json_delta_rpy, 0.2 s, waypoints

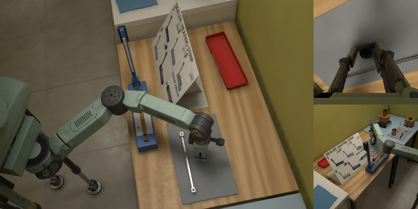R 811 180 37, 0 0 -100, 0 -100 0, 40. Base. Camera 891 -338 1351, -20 46 -86, 97 21 -12

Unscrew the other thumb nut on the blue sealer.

{"arm": {"position": {"x": -1.8, "y": 1.1, "z": 23.3}, "rotation": {"roll": 0.0, "pitch": 0.0, "yaw": -12.0}}}
